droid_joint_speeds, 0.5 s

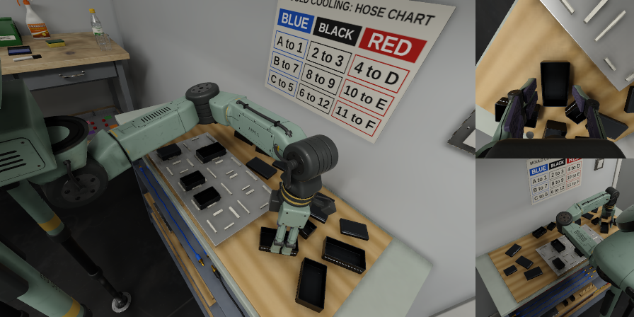R joints -10 99 79 105 -102 -98 129, 569 -332 910, 0 0 -100, 73 69 0, 64. Torso joints 613. Base. Camera 280 -469 1392, 51 57 -65, 78 -62 7

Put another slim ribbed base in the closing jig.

[0.00, -0.06, 0.06, 0.04, 0.07, 0.04, -0.01, 0.47, 0.000, 0.000, 0.000, 0.000]
